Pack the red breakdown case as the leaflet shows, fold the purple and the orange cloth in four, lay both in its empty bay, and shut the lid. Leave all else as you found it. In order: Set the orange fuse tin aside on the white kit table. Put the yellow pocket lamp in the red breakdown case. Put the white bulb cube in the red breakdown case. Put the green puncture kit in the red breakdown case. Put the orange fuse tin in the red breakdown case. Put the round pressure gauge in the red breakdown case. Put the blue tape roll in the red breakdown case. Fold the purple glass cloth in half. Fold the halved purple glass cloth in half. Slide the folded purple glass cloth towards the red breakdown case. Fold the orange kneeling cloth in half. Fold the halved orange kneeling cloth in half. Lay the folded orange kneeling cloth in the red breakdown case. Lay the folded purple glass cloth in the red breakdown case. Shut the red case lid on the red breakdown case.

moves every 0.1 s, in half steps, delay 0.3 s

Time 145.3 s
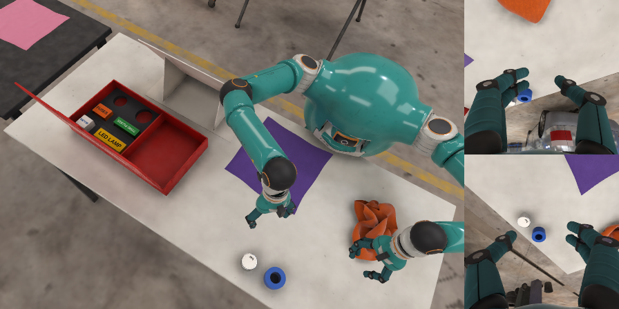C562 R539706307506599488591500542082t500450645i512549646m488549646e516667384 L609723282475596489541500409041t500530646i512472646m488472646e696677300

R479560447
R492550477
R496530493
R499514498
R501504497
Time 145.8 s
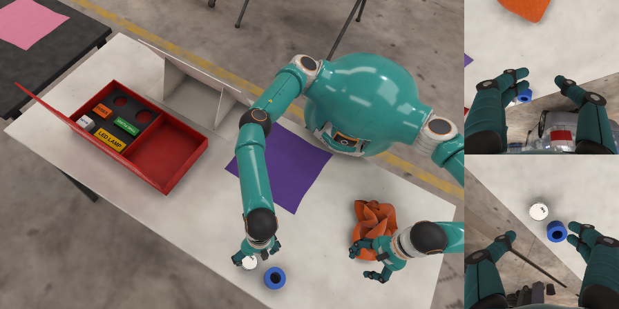C562 R532724287506599489591499542083t500449645i512550646m488550646e530678368 L609723282475596489541500409041t500530646i512472646m488472646e696677300

hold
hold
hold
R497520502t500507500i500494500m500494500
R495540503
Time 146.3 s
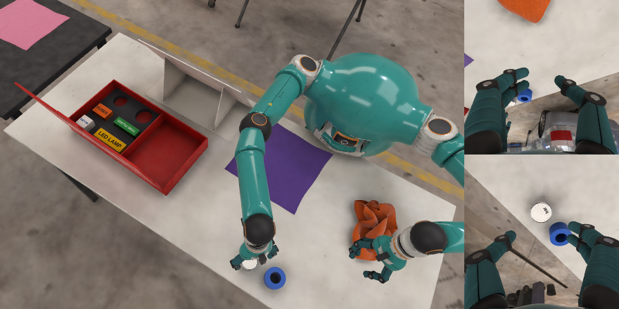C562 R532729286505599488591500542083t500449645i512550646m488550646e530681367 L609723282475596489541500409041t500530646i512472646m488472646e696677300

R495554503
R498554504t500501500i500499500m500499500
R498552504t500505500i500495500m500495500e488520507
R498548501t500496500i500499500m500499500e493516504
R500544500t500505500i500494500m500494500
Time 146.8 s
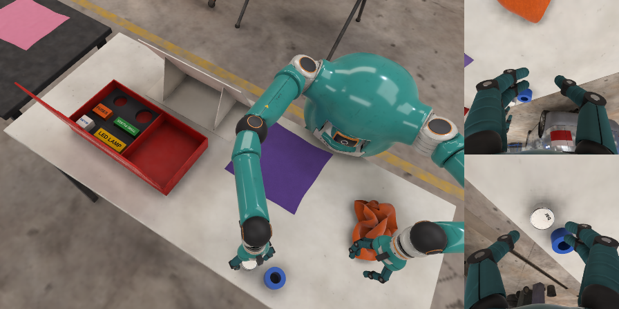C562 R531737286505599488591500542072t500456645i512544646m488544646e527684368 L609723282475596489541500409041t500530646i512472646m488472646e697677300

R500540500t500499500i500501500m500501500
R500522500i500501500
Rm500502500
hold
hold
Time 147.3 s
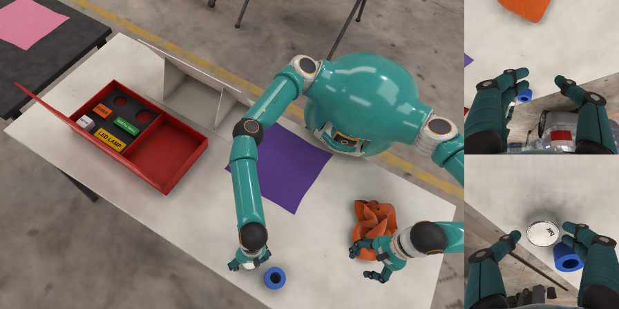C562 R531749287505599488591500542066t500457645i512541646m488541646e525690369 L609723282475596489541500409041t500530646i512472646m488472646e697677300

Rt500504500i500496500m500496500
Rt500512500i500488500m500488500
Rt500512500i500488500m500488500
Rt500512500i500488500m500488500
Rt500502500i500499500m500499500
Rt500506499i500496499m500496499
Rt500512497i500491498m500492498
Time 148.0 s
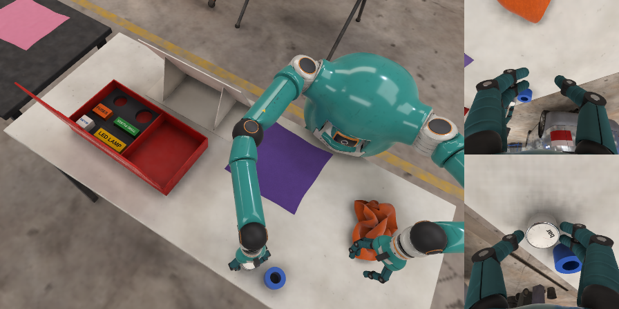C562 R531749287506599488591500542052t500465645i512535646m488534646e525690369 L609723282475596489541500409041t500530646i512472646m488472646e697677300

Rt500516495i500487497m500489497
Rt500514496m500489498
R500500500t500516496i500486497m500487498
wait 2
R500476500i500486497 Lt500508500i500491500m500491500
R500450500500502500500 Lt500517500i500483500m500483500
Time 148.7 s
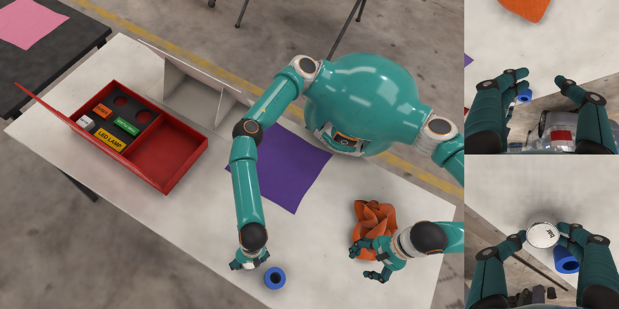C562 R531749287505599488591500542043t500470645i512532646m488530646e525690369 L609723282475596489541500409041t500530646i512472646m488472646e696677300

R498434504498510501500 Lt500524500i500475500m500476500
R495436512498520501500 Lt500521500i500478500m500478500
R491448521497536502500 Li500486500m500486500
R490462527496552505500e469466534 L496500500
R487468530497558506500e473466534 L473500497
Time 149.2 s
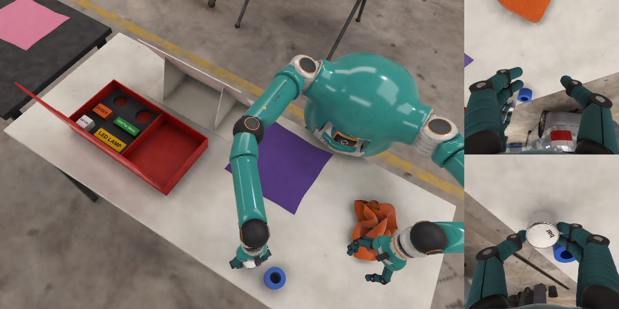C562 R531741287505599487592501539043t500470645i512531646m488530646e525686369 L609723282475596489541500409069t500544646i512458647m488458647e696677300

R487468530497558506500e481468527 L446502494
R487466530497560506500e486468524 L416502490
R487470530499560505500e492472518 L395504486
R487468530500560504500e498474513 L385502485
R486466529499560505500e500474509 L384500486
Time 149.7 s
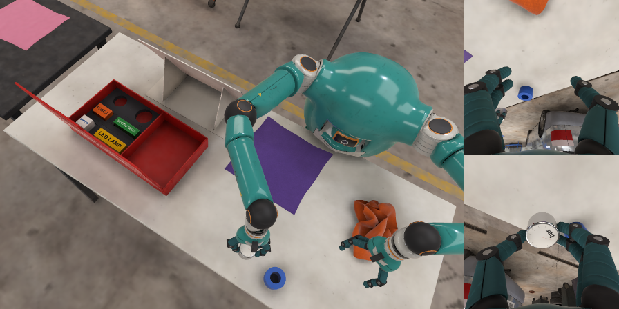C562 R527729294494598483600506495043t500470645i512531646m488530646e518677377 L604723281475596489541500409095t500557646i512445647m488445647e691677298

R489470529501560506500e506476503 L385502488
R488466528502560508500 L384500486
R488470528502558508500 L388506486
R488468528502556508500 L395506486
R490474522503546505500 L432520490
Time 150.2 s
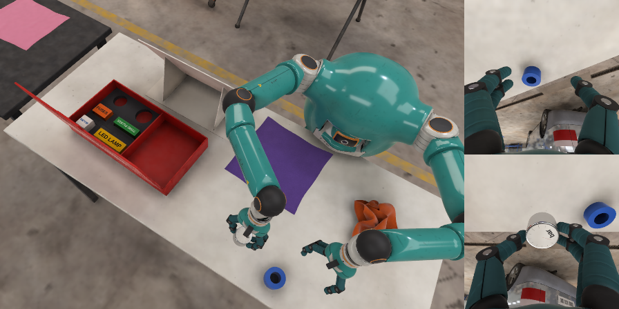C562 R523721302480597490581510442043t500470645i512531646m488530646e517670381 L574723277476596489541500409095t500557646i512444647m488445647e660679297

R495482515502532503500 L470528496
R498490508501518502500 L494524497
L499510498
R498498501500502500500
L500500500
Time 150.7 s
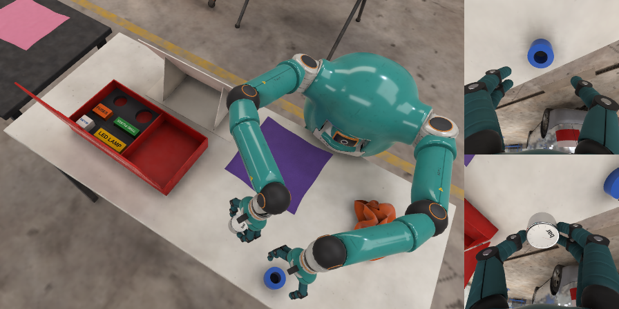C562 R520714308473596502547515413043t500470645i512531646m488530646e520666380 L553727274476596489541500409095t500557646i512444647m488445647e636682305

hold
hold
L500520500t500494500i500504500m500504500
L498540501m500505500
L500552500i500505500
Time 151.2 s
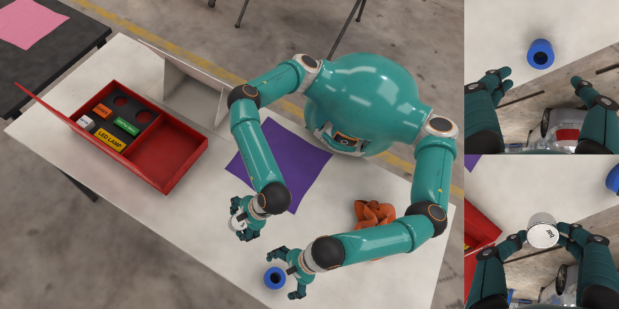C562 R520713309473596503544516412043t500470645i512531646m488530646e520666380 L552729274475596488541500409095t500557646i512444647m488445647e637682304

L498550501i500504500m500504500
L500548500
L498546501t500499500
L500544500t500499500i500502500m500502500
L500538500t500494500i500507500m500507500
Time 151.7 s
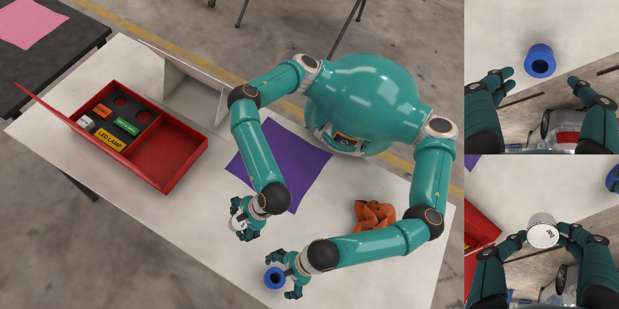C562 R520713309473596503544516412043t500470645i512531646m488530646e520666380 L552738274475596488541500409085t500551646i512449647m488449647e637687303

L500522500t500499500i500502500m500502500
L500508500i500499500m500499500
L500500500
hold
Lt500497500i500504500m500504500
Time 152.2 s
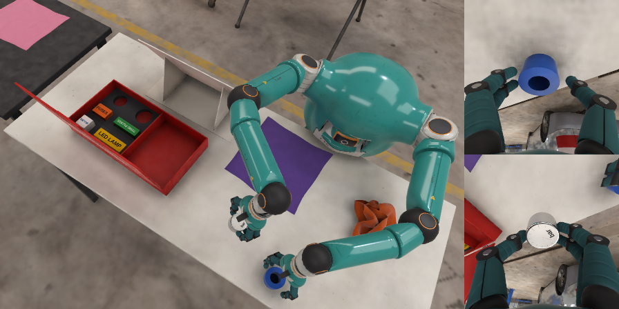C562 R520713309473596503544516412043t500470645i512531646m488530646e520666380 L552749274475596489541500409076t500548646i512454647m488454647e638693303

Lt500488500i500512500m500512500
hold
Li500512500m500512500
Lt500496500i500505500m500499500
Lt500501500i500501500m500497500
Lt500494498i500503499m500504499
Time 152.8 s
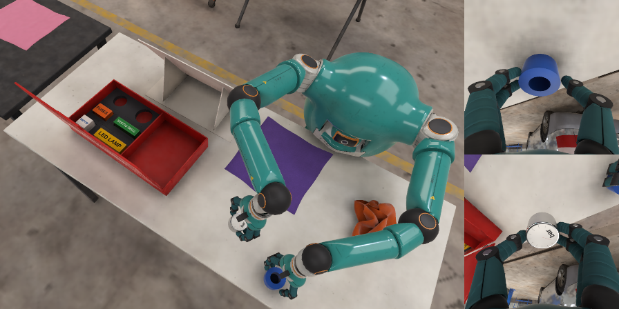C562 R520713309473596503544516412043t500470645i512531646m488530646e520666380 L552749274475596488541500409061t500540646i512461647m488461647e638693303

Lt500487497i500509498m500511498
Lt500482496i500513498m500515498
Li500513498
Lt500483497i500515498m500514498
hold
hold
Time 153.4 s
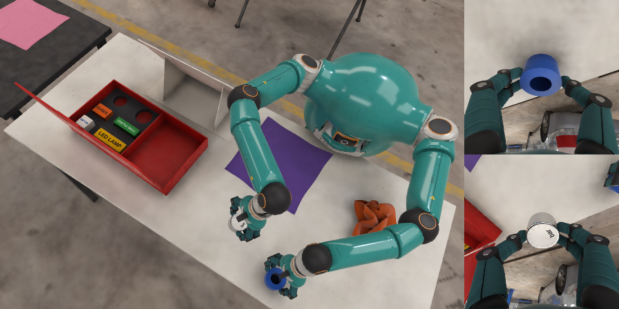C562 R520713309473596503544516412043t500470645i512531646m488530646e520666380 L552749274475596488541500409056t500537645i512464646m488464646e638693303

R522500515 L500472500
R547500531e489488518 L501446502500502500500
R565496541e491480521 L506436503501512502500
R569498544e494482517 L514450504503524501500
R561500539 L521470504503542501500
R549500530 L526488508503556501500
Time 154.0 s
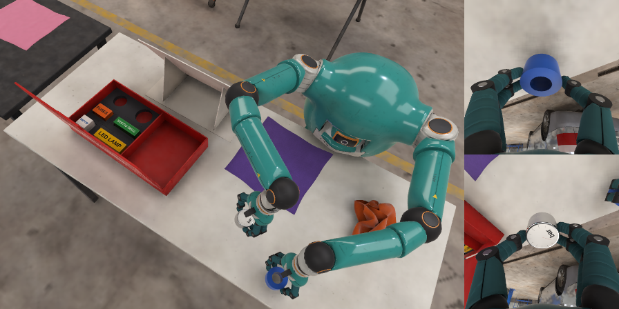C562 R526713313473596503544515412043t500470645i512531646m488530646e519665381 L552741274475596489540500408056t500537645i512464647m488464646e638690303

R526500517 L530500508504562500500
L530500508503564498500
R501500502 L527498507502564499500
L526500508502564499500
L528500509503564498500
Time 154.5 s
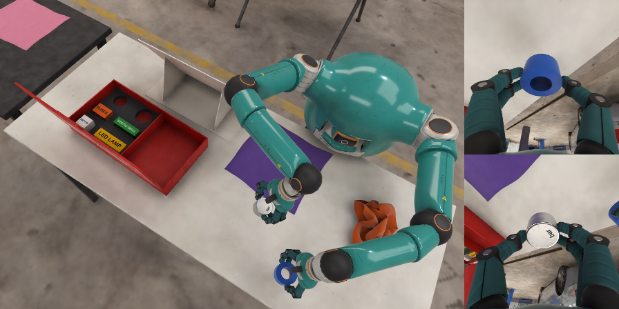C562 R539713321473596503544515412043t500470645i512531646m488530646e518662384 L559736276473596504495503400056t500537645i512465647m488464646e643688301

L529500511503564498500
L527498510503564498500
L527498510501564497500
L527498510501564497500
L527500510501564497500
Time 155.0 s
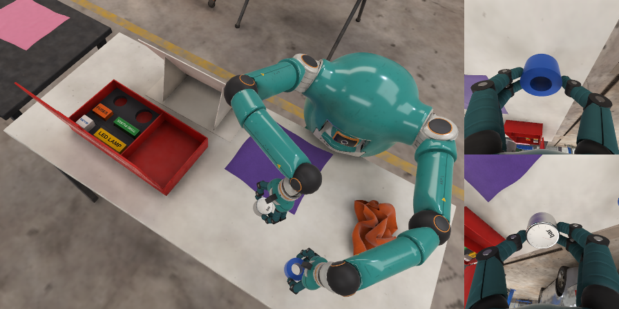C562 R539713321473596503544515412043t500470645i512531646m488530646e518662384 L566736279483596520440506420056t500537645i512465647m488464646e643690301

L527500510501564497500
L527500510500564496500
L527500510498564497500
L528498512498564497500
L528498512498562497500e506482499
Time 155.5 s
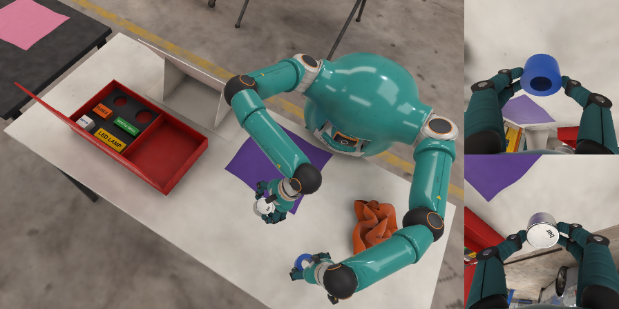C562 R539713321473596503544516412043t500470645i512531646m488530646e518662384 L574736282500596527406509468056t500537645i512465647m488464646e639689302

L528498512498562497500e508472498
L528498512498562497500e512470498
L528500512499564498500e519468496
L528500512499564498500
L529500514498562497500e525476495
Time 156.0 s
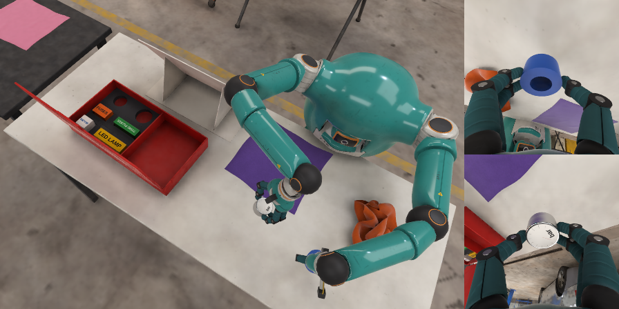C562 R539713321473596503544516412043t500470645i512531646m488530646e518662384 L582736285518596519404513526056t500537645i512465647m488465646e639685303

L528498512496562498500e525470495
L528498512497562499500e531476494
R500500500 L523498512497552499500e528486493
L517498509497536499500e520490495
L509498504500520500500
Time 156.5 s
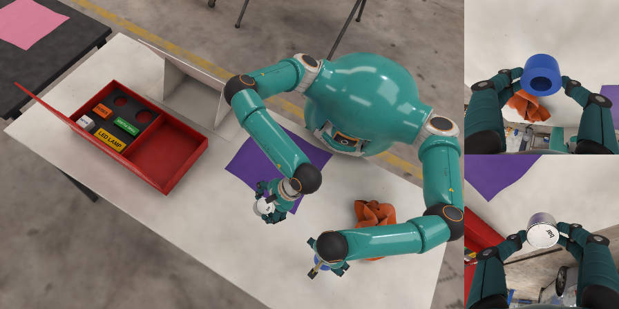C562 R539713321473596503544515412043t500470645i512531646m488530646e518662384 L589736288528596503436516575056t500537645i512465647m488465646e645678301

hold
hold
hold
R500498500 L500498500
R500488500e496508498 L500488500e500498500
